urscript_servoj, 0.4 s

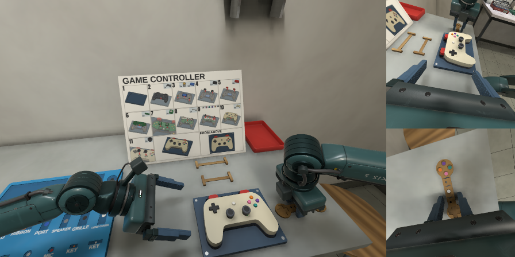R joints 79 58 -91 125 -110 99 -31, 369 -273 15, 4 -29 -96, -99 -15 0, 32. L joints 44 57 -65 132 80 -36 -20, 338 28 63, 14 -85 -50, -99 -16 0, 110. Torso joints 254. Base. Head 0 36. Camera 117 0 449, 81 0 -58, 0 -100 0
servoj([1.3843, 1.0097, -1.5959, 2.1797, -1.9113, 1.7348, -0.5469]) # right
rq_move(180) # right
servoj([0.7674, 0.9962, -1.1340, 2.3122, 1.3937, -0.6330, -0.3506]) # left
rq_move(1) # left
set_torso([0.254])
set_base([0.000, 0.000, 0.0000])
set_head([-0.0006, 0.6198])

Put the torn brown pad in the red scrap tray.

rq_move(205) # right
set_base([0.000, 0.000, -0.0003])
